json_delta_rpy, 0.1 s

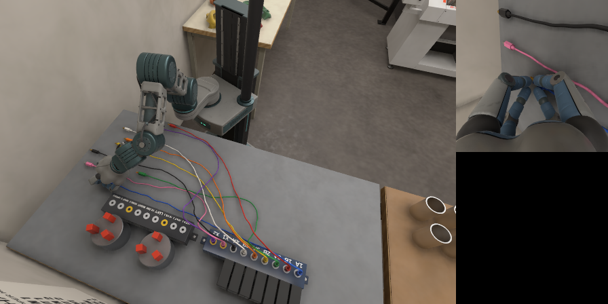R 665 54 29, 41 -53 -74, 24 85 -48, 13, tips 0 -14 158, 17 0 158, 0 17 158, -16 0 158. Base. Camera 644 662 806, -43 -36 -83, -67 74 2

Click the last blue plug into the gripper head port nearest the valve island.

{"arm": {"position": {"x": -5.7, "y": -2.9, "z": 0.7}, "rotation": {"roll": 0.0, "pitch": 0.0, "yaw": 1.3}, "grip": 0.01, "thumb": {"thumb_x": 0.0, "thumb_y": 2.0, "thumb_z": 0.0}, "index": {"index_x": -1.1, "index_y": 0.0, "index_z": 0.4}, "middle": {"middle_x": 0.0, "middle_y": -1.5, "middle_z": 0.4}, "ring": {"ring_x": 1.4, "ring_y": 0.0, "ring_z": 0.0}}}
